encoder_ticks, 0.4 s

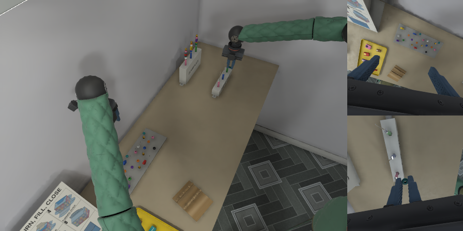R joints 48 92 -69 85 93 -69 -94, 563 -889 194, 0 0 -100, -100 6 0, 14. L joints 71 0 -51 70 56 -116 55, 888 -150 421, 0 0 -100, 0 -100 0, 110. Torso joints 835. Base. Camera 501 206 1123, 22 -56 -80, -94 -33 -2
2598,3092,1265,3011,3109,1261,975,14,2860,2049,1463,2844,2681,727,2673,110,835,0,0,2048

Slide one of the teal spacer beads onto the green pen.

2603,3040,1293,2837,3121,1229,899,10,2860,2050,1464,2845,2681,727,2673,110,835,0,0,2048
